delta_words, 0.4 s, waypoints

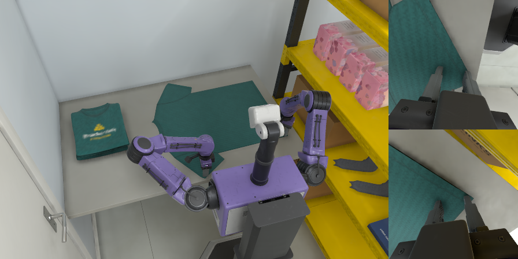R 482 1408 1235, 0 100 0, 88 0 -47, 42. L 50 1408 980, 0 100 0, 17 0 -99, 41. Base. Camera 1423, 0 75 67, 100 0 0

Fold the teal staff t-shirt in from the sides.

R left 5 down 1 away 2 tipaway 0 close 15 L left 1 down 2 away 5 tipaway 0 close 14
